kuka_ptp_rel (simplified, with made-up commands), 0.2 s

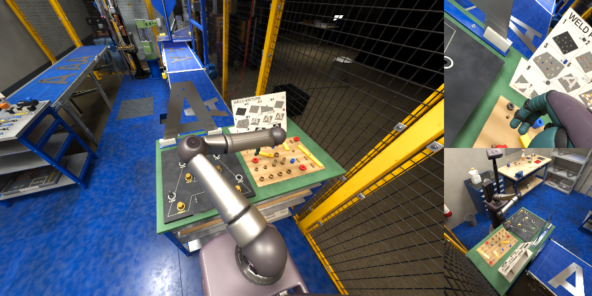R joints -22 71 -88 110 -69 -80 90, 507 -207 143, 0 0 -100, 100 -3 0, 33, tips 15 23 124, 23 71 125, 7 71 125, -10 40 66, -21 39 59. Torso joints 722. Base. Camera 20 130 758, 66 -20 -72, -29 -96 0

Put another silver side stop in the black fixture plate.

PTP_REL {A1 6.25, A2 0.15, A3 0.33, A4 -2.30, A5 -0.14, A6 0.02, A7 0.75}
GRIP(33.3)
SET_torso({t1 -0.9})
